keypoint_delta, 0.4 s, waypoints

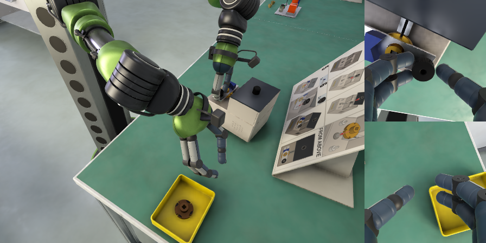R 69 391 238, 43 80 -42, -68 -3 -73, 24, tips 0 -21 145, 12 20 146, -12 20 146. L 109 408 491, 0 100 0, -39 0 -92, 25, tips 0 21 145, 12 -21 146, -12 -21 146. Base. Camera 522, 0 74 67, 100 0 0

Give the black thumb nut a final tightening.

R500500500t500500500m500499500 L499482502500500493503501501t500502500i500499500m500499500 B500500500
